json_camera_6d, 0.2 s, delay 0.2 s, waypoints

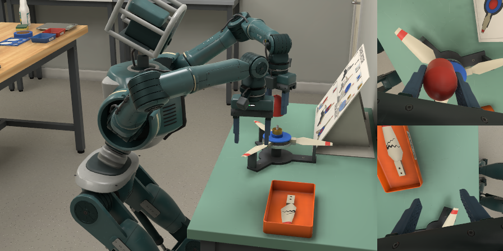R 172 37 1604, 2 93 38, -98 -5 17, 70. L 276 -54 1860, 1 93 37, 73 24 -64, 49. Base. Camera 791, -1 -93 -37
{"right": {"position": [0.172, 0.037, 1.604], "rotation": [-0.182, 0.372, -0.910, -0.983, -0.054, 0.174], "gripper": 0.070}, "left": {"position": [0.276, -0.054, 1.860], "rotation": [0.684, -0.277, 0.675, 0.730, 0.245, -0.638], "gripper": 0.049}, "base": [0.000, 0.000, 0.000]}

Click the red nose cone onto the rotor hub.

{"right": {"position": [0.172, 0.037, 1.604], "rotation": [-0.183, 0.372, -0.910, -0.983, -0.055, 0.175], "gripper": 0.070}, "left": {"position": [0.274, -0.018, 1.817], "rotation": [0.678, -0.281, 0.680, 0.735, 0.236, -0.635], "gripper": 0.039}, "base": [0.000, 0.000, 0.000]}
